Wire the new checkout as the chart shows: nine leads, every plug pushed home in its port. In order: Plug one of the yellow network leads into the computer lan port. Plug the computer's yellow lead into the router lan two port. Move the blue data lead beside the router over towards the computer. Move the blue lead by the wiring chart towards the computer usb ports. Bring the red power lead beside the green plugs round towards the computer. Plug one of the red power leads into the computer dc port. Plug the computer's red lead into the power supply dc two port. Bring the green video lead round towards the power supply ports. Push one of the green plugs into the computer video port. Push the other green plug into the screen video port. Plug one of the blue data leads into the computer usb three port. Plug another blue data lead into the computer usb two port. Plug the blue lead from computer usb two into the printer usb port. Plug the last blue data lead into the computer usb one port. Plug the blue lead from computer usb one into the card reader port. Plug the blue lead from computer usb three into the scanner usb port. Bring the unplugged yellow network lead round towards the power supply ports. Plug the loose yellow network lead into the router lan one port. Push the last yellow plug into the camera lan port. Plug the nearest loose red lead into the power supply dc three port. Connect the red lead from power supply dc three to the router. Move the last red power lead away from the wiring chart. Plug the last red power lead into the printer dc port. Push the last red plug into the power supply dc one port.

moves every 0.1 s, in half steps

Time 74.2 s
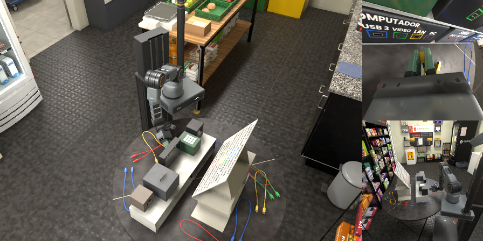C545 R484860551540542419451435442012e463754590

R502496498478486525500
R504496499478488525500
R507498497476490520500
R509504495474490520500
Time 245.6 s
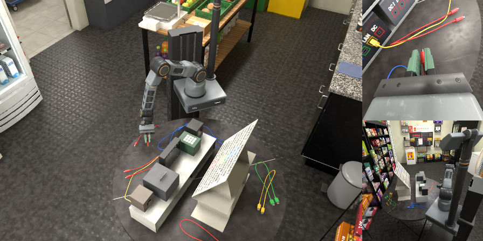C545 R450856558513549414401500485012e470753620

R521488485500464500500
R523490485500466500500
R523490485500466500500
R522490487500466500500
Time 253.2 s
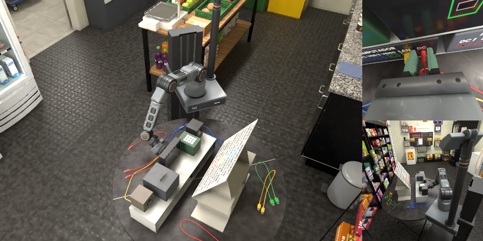C545 R485860536574549454447500415022e480768600

R459464516500516500500
R446462520500524500500
R440464519500532500500
R436468518500536500500
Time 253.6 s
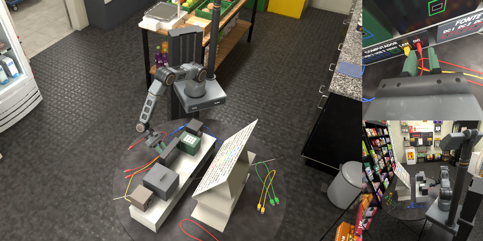C545 R474851540564549442433500426026e477759607

R434472518500536500500
R438480518500536500500
R444488519500536500500
R450498518500534500505
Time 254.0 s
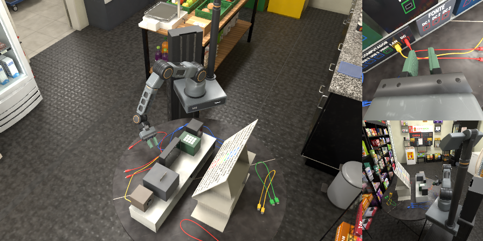C545 R460847545546549426415500447026e474753614

R452508519502536500500
R454512519502536500500
R456512519500536500500
R454512521500536500500
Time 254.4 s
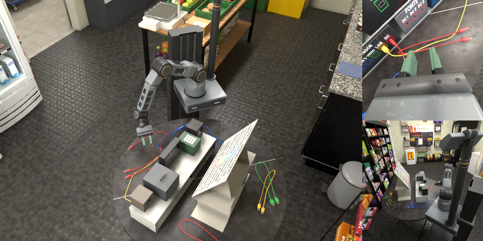C545 R450849549524549416404501473031e472751618

R454512521500536500500
R454510521500536500500
R454510521500536500500
R456512521500536500500
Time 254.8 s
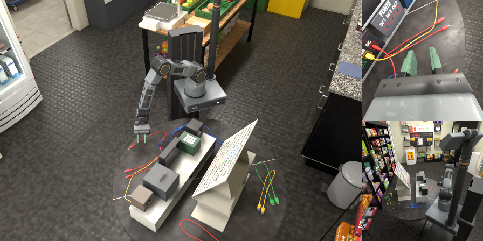C545 R439851554500549413400501501031e471751620

R456514523502536500500
R454514523502536500500
R454512523500536502504
R458516524500534502500
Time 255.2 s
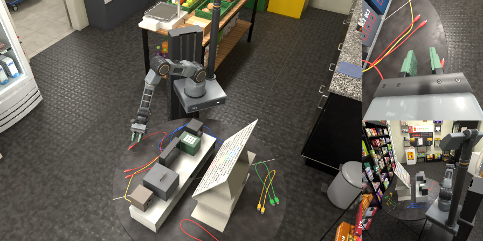C545 R429854560476550417404501528031e470752621

R460518524500532500500
R463520518500528500500
R468522513500522500497
R476520508500518500500
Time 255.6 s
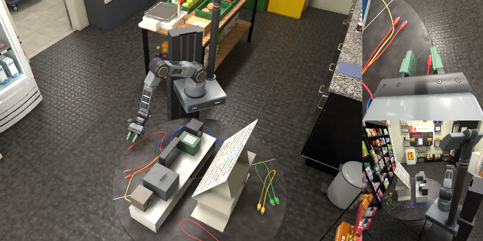C545 R421859564459550423412501548035e468756620

R483516507502514500500
R491508505502506500507
R498502502500502500500
hold
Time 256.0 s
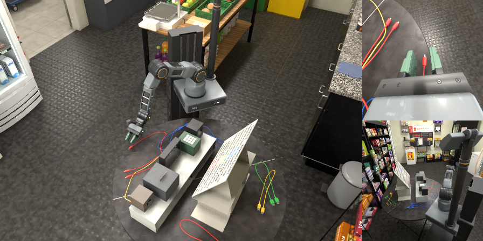C545 R418861565454550427415501553032e467757619

hold
hold
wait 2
R502508498500502500503
R503518496500504500497
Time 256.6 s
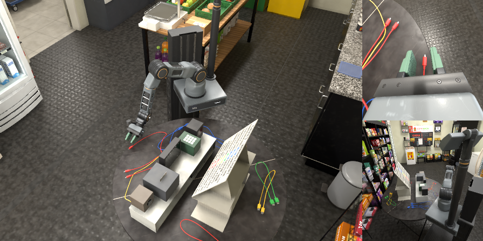C545 R419862565454550427416501554035e467758619

R503524496500506502500
R503526496500506502492
R502524498500504500500
R502522498500504500500
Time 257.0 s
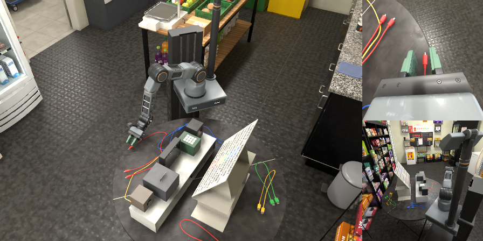C545 R419867564451550429418500557027e467762616

R502522500
R500518500
R498514502
R498510502
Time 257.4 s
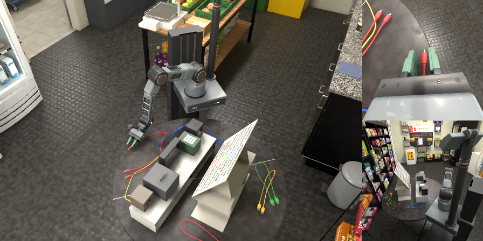C545 R419871564450550429418500558027e466766615

R500506500500500500503
hold
hold
R500500500500500500496
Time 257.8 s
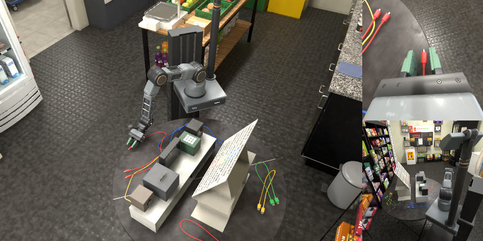C545 R419872564450550429418500558030e465767615

hold
hold
R500500500500500500470
hold
hold
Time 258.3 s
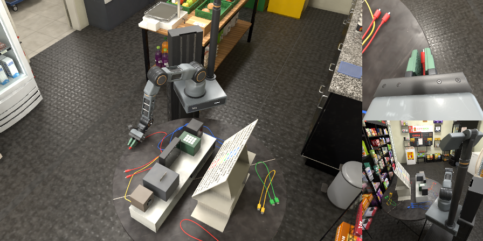C545 R419872564450550429418500558012e465767615

hold
hold
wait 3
R502484500
R502466498
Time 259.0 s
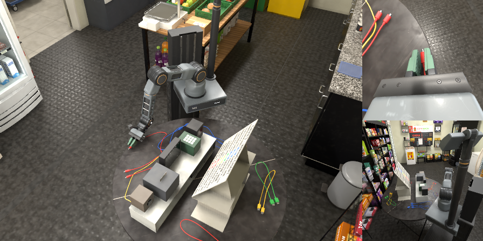C545 R419870564450550429418500558012e466766615

R503450494500498500500
R506444491500494502500
R513454482501486506500
R521468473500476510500
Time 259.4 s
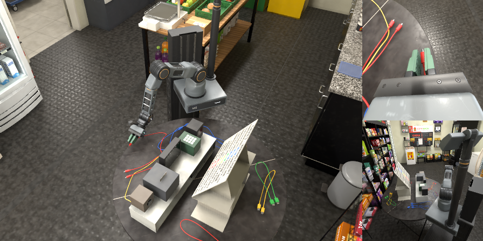C545 R422859561454548426414497551012e469757617

R522480467500472512500
R522488467500470512500
R522494467500468512500
R522494467498470512500
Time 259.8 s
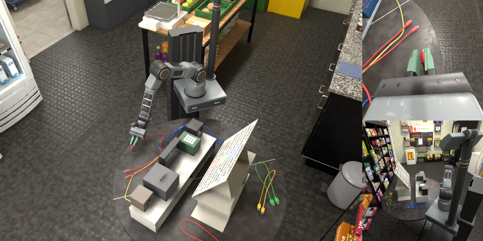C545 R426857554468545417405488530012e470757616

R522492467498470514500
R522494467500470514500
R522494467500470512500
R521494469500470512500
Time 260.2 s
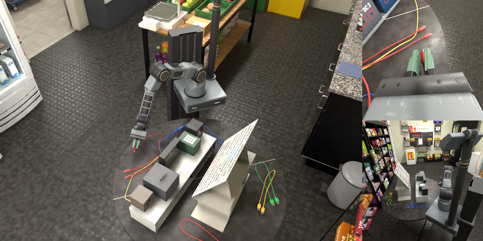C545 R431856546483542411403479508012e470759615

R521494471500470512500
R521496471500470512500
R521496471500470512500
R523496471498470512500
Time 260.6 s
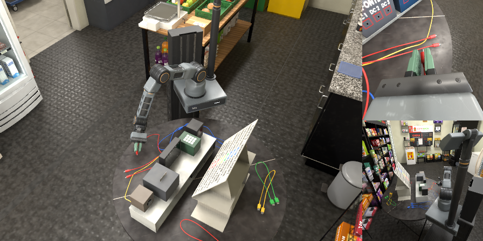C545 R436855540500541409406469486012e470761613

R521494473498470512500
R521494473500470512500
R521494473500470512500
R521494471500470512500
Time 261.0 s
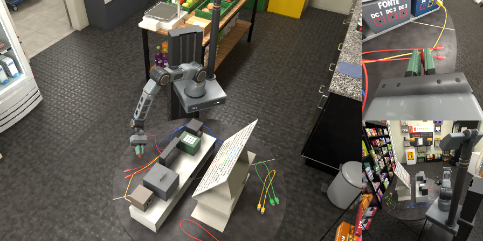C545 R440853533518542411415460465012e470764611

R521498471498470512500
R525504472498470512500
R529506470498470512500
R533508469496470510500
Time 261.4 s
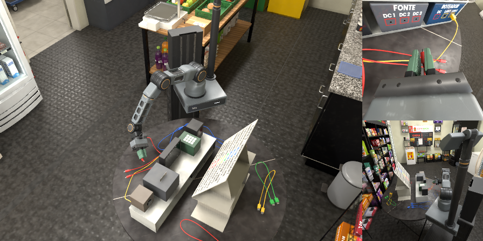C545 R446854526534543416430453447012e471769608

R536514467494470509500
R536518467492470509500
R538520468493470507500
R542522466493470505500
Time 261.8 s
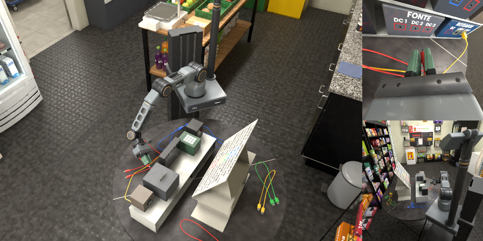C545 R455858519551542425447446435012e472779603

R542520466493476505500
R542516468495482505500
R539510472497488504500
R532506477
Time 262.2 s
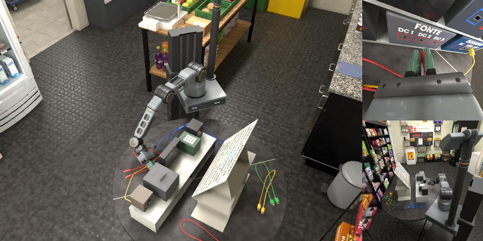C545 R463862512559541430457443430012e476788599

R525502484
R518502489
R509500493
hold
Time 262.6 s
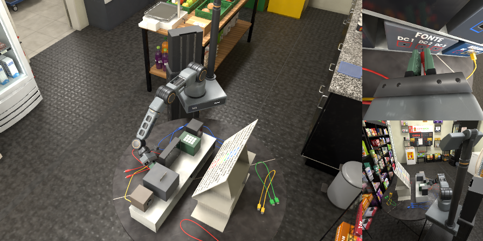C545 R467862510558541430457442430012e478788597

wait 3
R502502500
R504502499500500498500
R507502497
R507500497
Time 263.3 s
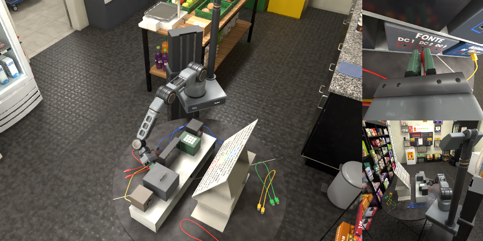C545 R467862509559541430457443430012e478789597

R507500497
R505500497
R505500497
R507500495
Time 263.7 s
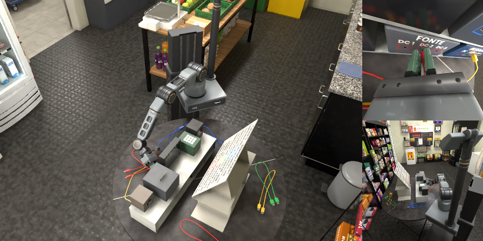C545 R468862509559541430457443430012e479788596

R507500493
R509500493
R511500494498498500500
R513500492
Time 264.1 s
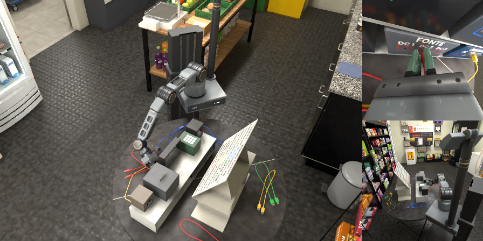C545 R469862509559541430457443430012e479788596

R515500492
R515500492
R518498491
hold
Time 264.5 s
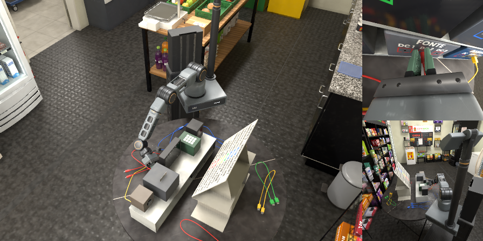C545 R470862508558541430457443431012e480788596

hold
hold
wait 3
R511500496
R509500495
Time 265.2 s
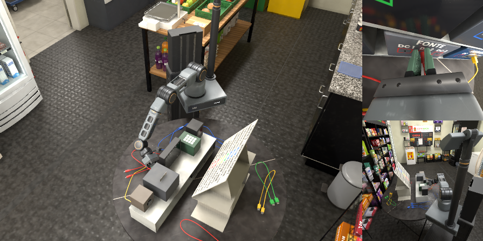C545 R470862508558541430457443430012e480788596

R505500497
R504498499
R502498500
R502500500
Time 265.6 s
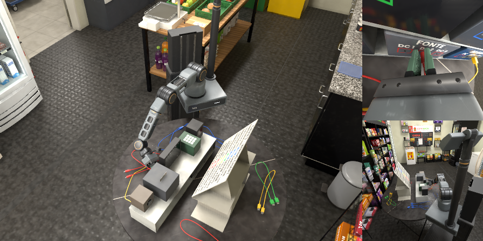C545 R470862508559541430457443430012e479788596

R500500502
R498498502
hold
R497498504
hold
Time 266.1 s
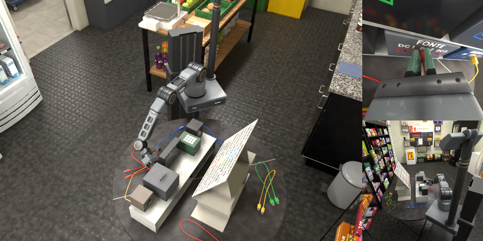C545 R470862508559540430457443430012e479789596

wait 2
R498500502500500500515
R500500502500500500510
R500500502
R500500502
